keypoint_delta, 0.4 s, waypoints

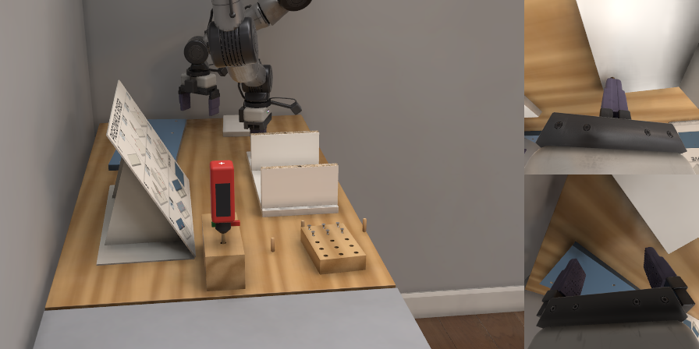R -193 632 2217, -1 100 0, 84 0 -53, 94. L -17 650 1945, 1 100 1, -24 1 -97, 0. Base. Camera 1477, 0 36 93, 100 1 0

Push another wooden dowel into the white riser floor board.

R500500500500500499501499500 L501504499497500495500500504 B500501500
